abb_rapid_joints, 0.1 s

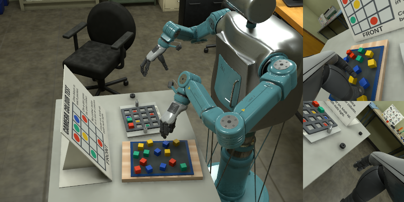R joints -3 52 10 144 44 -93 35, 353 -323 78, -11 0 -99, 99 0 -11, 96, tips 15 -12 123, 21 106 124, 4 106 125. L joints 79 31 -84 122 42 -114 117, 451 141 87, 0 0 -100, -81 -58 0, 14, tips 15 -27 124, 16 -67 126, 6 -43 74. Torso joints 301. Base. Camera 837 1112 1024, -25 -76 -60, -95 30 2
T_ROB_R: MoveAbsJ [-3.3,51.5,10.5,143.9,44.4,-93.1,34.5], vmax, fine, tool0;
T_ROB_R: g_MoveTo 96.0;
T_ROB_R: Set_thumb [15.0,-12.0,123.1];
T_ROB_R: Set_index [21.2,105.7,124.2];
T_ROB_R: Set_middle [4.0,106.3,125.3];
T_ROB_L: MoveAbsJ [79.0,30.9,-84.3,122.0,41.6,-114.5,116.7], vmax, fine, tool0;
T_ROB_L: g_MoveTo 13.6;
T_ROB_L: Set_thumb [15.1,-26.6,124.1];
T_ROB_L: Set_index [15.6,-67.4,125.8];
T_ROB_L: Set_middle [6.3,-43.0,73.8];
Set_torso [300.8];
Set_base [0.0,0.0,0.0];

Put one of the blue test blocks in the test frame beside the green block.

T_ROB_R: MoveAbsJ [-3.3,51.5,10.4,143.9,44.2,-93.0,34.5], vmax, fine, tool0;
T_ROB_R: Set_index [21.2,105.6,124.3];
T_ROB_L: MoveAbsJ [79.6,31.3,-86.1,120.6,42.0,-112.6,117.0], vmax, fine, tool0;
T_ROB_L: g_MoveTo 15.7;
T_ROB_L: Set_thumb [15.1,-24.6,124.1];
T_ROB_L: Set_index [15.6,-69.4,124.8];
T_ROB_L: Set_middle [6.2,-43.1,74.0];
Set_base [0.0,0.2,0.0];
